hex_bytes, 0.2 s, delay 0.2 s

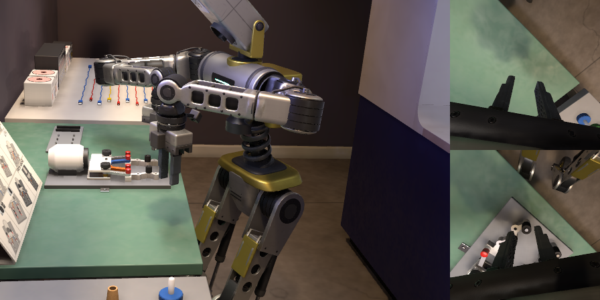R -150 575 1631, 0 100 0, 90 0 -43, 32. L -95 515 1261, 0 100 0, 62 0 -79, 35. Base. Camera 1547, 2 33 94, 100 -7 0

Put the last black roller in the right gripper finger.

8DE6046F6800800800B57800800800800800800AE2800800800
